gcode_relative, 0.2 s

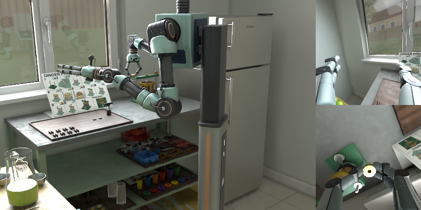R 576 -489 219, 4 0 -100, 85 53 3, 20, tips 0 -18 144, 12 18 146, -12 19 146. L 549 250 373, 100 -2 8, -1 -98 -18, 126, tips 0 75 145, 12 -74 147, -12 -74 147. Base. Camera -517 1692 650, 37 -89 -26, -92 -38 -1

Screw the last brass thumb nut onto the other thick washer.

T1 G91 G1 X1.9 Y-18.8 Z15.7 A-0.8 B-0.3 C15.1 S5.2
